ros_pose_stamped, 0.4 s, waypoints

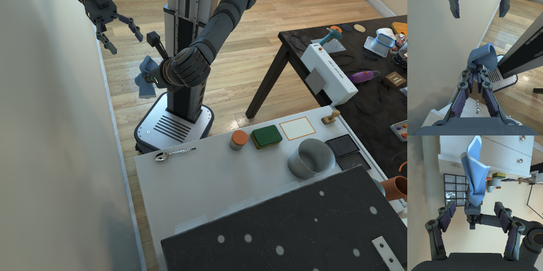R 229 -57 990, 32 88 -34, -94 34 0, 82. L 280 52 952, -24 -66 -71, -94 34 0, 6. Camera 655 334 1450, -48 -10 -87, -42 90 13
right_pose: {position: {x: 0.2291, y: -0.0566, z: 0.9900}, orientation: {x: -0.469, y: 0.672, z: 0.328, w: 0.469}}
right_gripper: {position: 0.0821}
left_pose: {position: {x: 0.2798, y: 0.0519, z: 0.9520}, orientation: {x: 0.532, y: -0.757, z: 0.218, w: 0.310}}
left_gripper: {position: 0.0061}

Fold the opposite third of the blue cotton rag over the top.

right_pose: {position: {x: 0.2394, y: -0.0077, z: 0.9900}, orientation: {x: -0.470, y: 0.672, z: 0.329, w: 0.468}}
right_gripper: {position: 0.0822}
left_pose: {position: {x: 0.2792, y: 0.0530, z: 0.9518}, orientation: {x: 0.532, y: -0.757, z: 0.219, w: 0.310}}
left_gripper: {position: 0.0071}
